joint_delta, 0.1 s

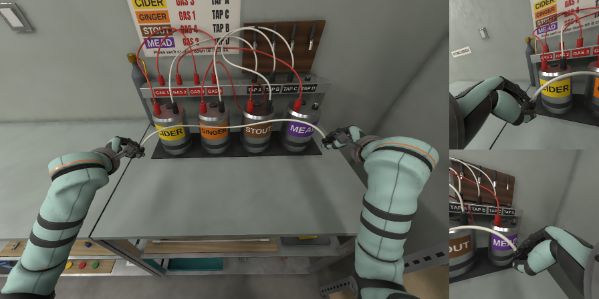R joints 36 20 15 130 45 -115 91, 554 -328 214, 56 33 -76, 71 -67 24, 18, tips 13 24 104, 17 54 105, 4 54 105. L joints 31 35 -2 131 45 -107 111, 552 232 195, 54 -33 -78, -72 -65 -23, 18, tips 13 -24 104, 18 -54 105, 3 -54 105. Torso joints 177. Base. Head 0 32. Camera 194 -38 540, 72 2 -70, 0 -100 -3

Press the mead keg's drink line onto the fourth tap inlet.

R517471487505452506537485t500509497i500495499m500497499 L500495507501476521532485t501486496i500509497m501505498 E500500
